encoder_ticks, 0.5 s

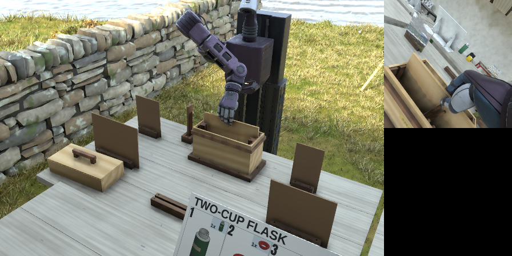R joints 128 1 -119 124 -118 64 -56, 412 96 180, 13 3 -99, 97 18 13, 0, tips 13 32 103, 18 45 105, 2 43 105, -10 40 102, -23 39 90. Torso joints 575. Base. Camera 1614 645 893, -75 -45 -49, -52 86 1
3508,2060,693,3464,710,2777,1406,0,13,32,103,18,45,105,2,43,105,-10,40,102,-23,39,90,575,0,0,2048

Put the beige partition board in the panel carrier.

3502,2058,689,3464,702,2778,1410,0,14,70,79,15,16,85,4,36,101,-9,35,100,-21,37,89,575,0,0,2048
